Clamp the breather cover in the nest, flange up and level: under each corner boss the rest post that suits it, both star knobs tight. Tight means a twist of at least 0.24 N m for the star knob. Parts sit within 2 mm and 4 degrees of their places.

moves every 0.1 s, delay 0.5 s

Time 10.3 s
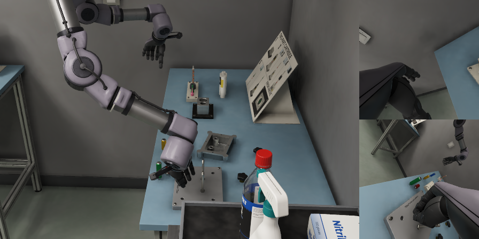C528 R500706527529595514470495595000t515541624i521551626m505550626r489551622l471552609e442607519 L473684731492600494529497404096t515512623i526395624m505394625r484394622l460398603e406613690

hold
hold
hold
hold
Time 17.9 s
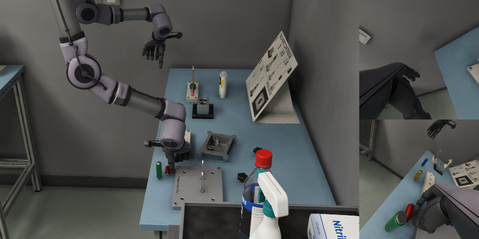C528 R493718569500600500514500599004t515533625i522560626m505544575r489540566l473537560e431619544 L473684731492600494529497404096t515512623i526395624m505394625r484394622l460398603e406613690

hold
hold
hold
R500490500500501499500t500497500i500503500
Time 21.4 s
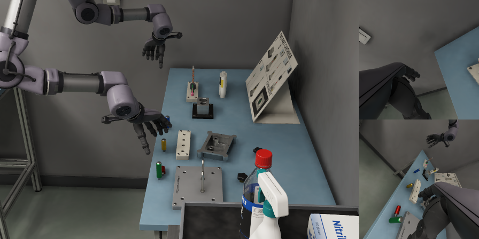C528 R477686560535593492523500597096t515488623i526605625m505606625r484606621l460602603e385609523 L473684731492600494529497404096t515512623i526395624m505394625r484394622l460398603e406613690

R500507500t500505501i500499500m500499500r500498500l500499500
R500515500t500510502i500496501m500495500r500495500l501497502
R500522501t500512501i499493500m500492500r501492500l501495503
R500525501499500499500t500512500i499493499m500490500r501490500l501493503
R500521500t500511500i499493499m500490500r501490500l502493503
R499515500t500511500i499493499m500490500r501490500l501493503
R500507500i499492500m500489500r501490500l501494501
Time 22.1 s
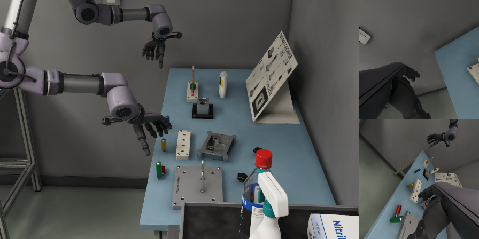C528 R477689560535593492523500597095t515492624i525600626m505605625r484604621l461601604e386609524 L473684731492600494529497404096t515512623i526395624m505394625r484394622l460398603e406613690

Rt500506500i499490500m500489500r501489500l501493501
Rt500505500i499494500m500490500r501494500
Ri500495500m500495500r500495500l501496500
Rt500499500i500499500m500501500r500496500l501496500
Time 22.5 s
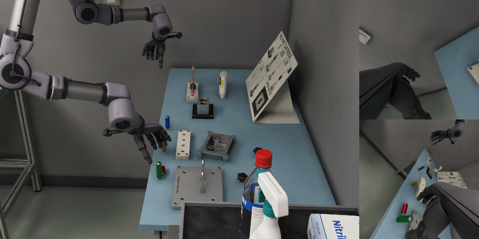C528 R477699560536593491523500597065t515509624i524589625m505590625r485589621l463589609e388612528 L473684731492600494529497404096t515512623i526395624m505394625r484394622l460398603e406613690

Rt500505500i500496500m500499500l501496500
R500501499t500501500i500498500m500498500r500499500l500501500
R502506499501500500500t500504500i500495500m500495500r500497500l500498500
R504512499t500504500i500495500m500495500r500496500l501497500
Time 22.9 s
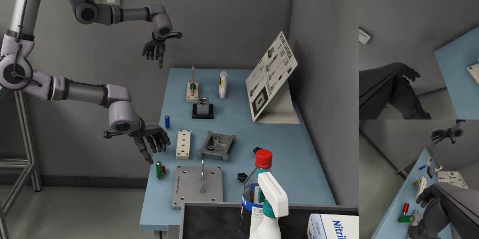C528 R477699560536593491523501597051t515514624i524581625m505579625r486581621l465582610e388612529 L473684731492600494529497404096t515512623i526395624m505394625r484394622l460398603e406613690

R507517499i500495500m500495500r500495500
R507519499t500504500i500495500m500495500r500496500l501497500
R506516499t500503500i500495500m500495500r500496500l501497500
R504511499t500504500i500495500m500495500r500496500
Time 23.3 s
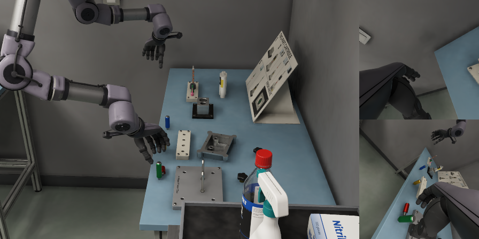C528 R477700559536593492522500597046t515516624i523578625m505578625r486578621l465580610e389612528 L473684731492600494529497404096t515512623i526395624m505394625r484394622l460398603e406613690

R503506499t500504500i500495500m500495500r500496500l501497500
Rt500504500i500495500m500495500r500496500l501497500
Rt500504500i500495500m500495500r500496500l501497500
Rt500504500i500495500m500495500r500496500l501496500
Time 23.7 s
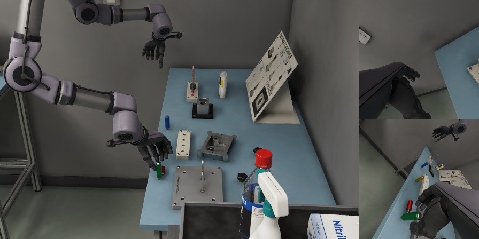C528 R480708559536593492522500597033t515522624i523570625m505570625r487571621l466575610e395615531 L473684731492600494529497404096t515512623i526395624m505394625r484394622l460398603e406613690

Rt500504500i500495500m500495500r500496500l501496500
Rt500504500i499495500m500495500r500496500l501495500
Rt500504500i499495500m500495500r500496500l501494499
Rt500504500i499494500m500495500r500496500l501494499
